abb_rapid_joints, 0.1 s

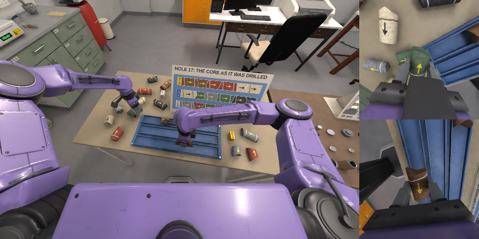R joints 80 28 84 122 -70 -104 -134, 340 -24 122, 0 0 -100, 99 -16 0, 45. L joints 117 29 26 85 -38 -57 -6, 558 274 86, 0 0 -100, -76 -65 0, 46. Torso joints 844. Base. Head 0 59. Camera 119 0 694, 51 0 -86, 0 -100 0
T_ROB_R: MoveAbsJ [80.2,28.4,84.4,121.8,-70.2,-104.0,-134.1], vmax, fine, tool0;
T_ROB_R: g_MoveTo 45.3;
T_ROB_L: MoveAbsJ [116.9,28.8,26.4,85.0,-37.5,-56.6,-6.4], vmax, fine, tool0;
T_ROB_L: g_MoveTo 46.0;
Set_torso [844.1];
Set_base [0.0,0.0,0.0];
Set_head [0.1,59.0];

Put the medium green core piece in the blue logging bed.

T_ROB_R: MoveAbsJ [76.5,28.3,82.4,120.2,-76.3,-101.3,-135.9], vmax, fine, tool0;
T_ROB_R: g_MoveTo 34.0;
T_ROB_L: MoveAbsJ [117.0,28.9,26.4,85.2,-37.6,-56.5,-6.3], vmax, fine, tool0;
T_ROB_L: g_MoveTo 33.9;
Set_torso [845.4];
Set_base [-0.1,0.0,0.0];
